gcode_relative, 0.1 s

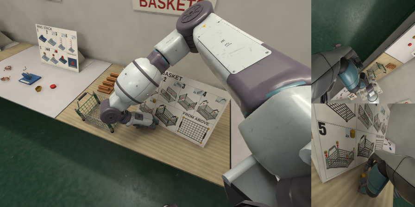R 480 -147 859, 1 -14 -99, -46 -88 12, 14, tips 24 35 133, 26 82 135, 9 55 93. L 523 592 1135, 33 -94 3, 5 5 100, 5, tips 24 -40 133, 27 -76 136, 9 -54 93. Base. Head -27 51. Camera 160 -35 1480, 56 -29 -77, -46 -89 0

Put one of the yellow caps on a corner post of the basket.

T1 G91 G1 X-0.3 Y-0.5 Z-5.0 A0.0 B0.0 C0.0 S13.7
T2 G91 G1 X0.0 Y0.0 Z0.0 A0.0 B0.0 C0.0 S4.7
